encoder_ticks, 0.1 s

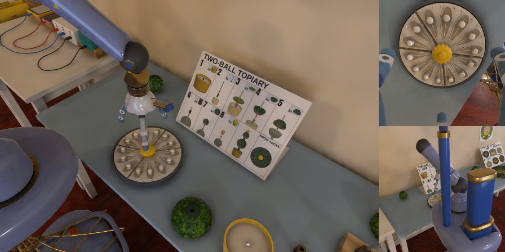R joints -48 43 -64 123 54 50 128, 439 -18 162, 1 1 -100, -100 -3 -1, 142, tips 0 -79 147, 71 41 147, -71 41 147. Torso joints 530. Base. Camera 209 -509 743, 44 52 -74, 79 -62 4
1499,2538,1317,3446,2668,2616,3508,142,0,-79,147,71,41,147,-71,41,147,530,0,0,2048

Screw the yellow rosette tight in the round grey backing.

1491,2532,1306,3441,2653,2628,3519,142,0,-82,146,71,41,147,-71,41,147,530,0,0,2048
